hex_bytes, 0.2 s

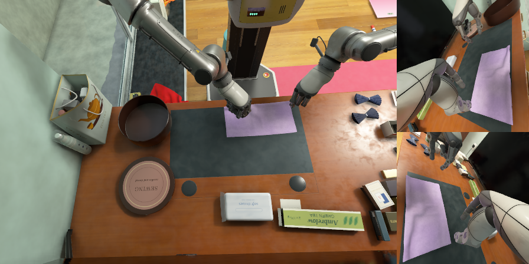R 96 711 353, -2 99 -12, 78 -6 -62, 20, tips 14 26 134, 17 76 135, 7 47 80, -11 43 71. L 325 712 392, 2 99 -12, 73 7 68, 20, tips 14 -25 134, 17 -76 135, 7 -47 80, -11 -44 71. Camera 856, -6 93 36, 100 7 0

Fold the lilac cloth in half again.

8438A28A178477568DCF98008008008008008008008008008008008008CB7E488886D77296FCE1800800800800800800800800800800800800
